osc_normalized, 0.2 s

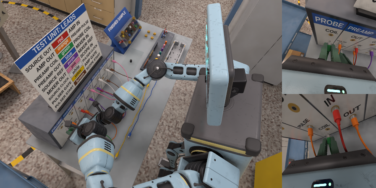R 620 164 923, 72 28 -63, 0 -91 -41, 13. L 621 252 1025, 72 0 -69, 0 -100 0, 13. Base. Camera 256 486 1895, 14 -55 -82, -92 -38 10

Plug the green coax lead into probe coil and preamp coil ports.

[0.004, 0.005, -0.007, 0.000, 0.000, 0.000, 1.00, 0.000, 0.000, -0.003, 0.000, 0.000, 0.000, 1.00, 0.000, 0.000, 0.000]
